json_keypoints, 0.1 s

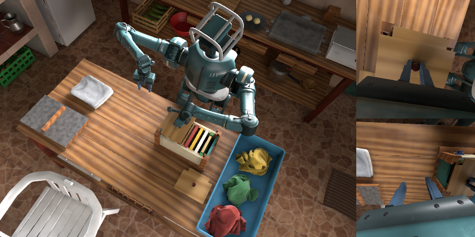R 316 -262 321, 8 2 -100, -25 97 0, 50. L 371 -13 221, 0 -26 -97, -100 1 0, 21. Base. Camera 1020 252 1548, -45 -18 -88, -47 88 6
{"right": {"points": [306.7, -265.0, 440.8, 325.1, -295.9, 321.1, 307.4, -228.4, 321.3]}, "left": {"points": [371.4, 17.8, 336.5, 350.4, -13.1, 220.6, 391.4, -13.4, 220.5]}, "base": [0.0, 0.0, 0.000]}

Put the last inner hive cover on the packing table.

{"right": {"points": [306.7, -265.0, 440.9, 325.2, -296.0, 321.3, 307.4, -228.5, 321.4]}, "left": {"points": [371.9, 18.6, 341.8, 361.1, -12.4, 226.0, 381.4, -12.5, 225.9]}, "base": [0.0, -0.2, 0.000]}
